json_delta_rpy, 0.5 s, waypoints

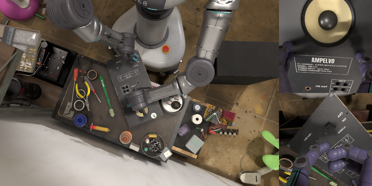R 233 -23 108, 0 0 -100, 0 100 0, 0, tips 0 -1 96, 8 7 72, -8 7 72. L 380 80 45, 0 0 -100, 66 -75 0, 78, tips 0 45 96, 8 -45 97, -8 -45 97. Camera 417 100 989, -8 -3 -100, -36 93 0

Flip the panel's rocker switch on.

{"right": {"position": {"x": -5.0, "y": -36.4, "z": 38.8}, "thumb": {"thumb_x": 0.0, "thumb_y": -0.1, "thumb_z": -0.1}, "index": {"index_x": 0.0, "index_y": -0.1, "index_z": 0.0}, "middle": {"middle_x": 0.0, "middle_y": -0.1, "middle_z": 0.0}}, "left": {"position": {"x": -1.0, "y": 0.7, "z": -4.4}, "rotation": {"roll": 0.0, "pitch": 0.1, "yaw": 0.0}, "thumb": {"thumb_x": 0.0, "thumb_y": 0.2, "thumb_z": 0.1}, "index": {"index_x": 0.0, "index_y": -0.1, "index_z": 0.2}, "middle": {"middle_x": 0.0, "middle_y": 0.9, "middle_z": 0.2}}}
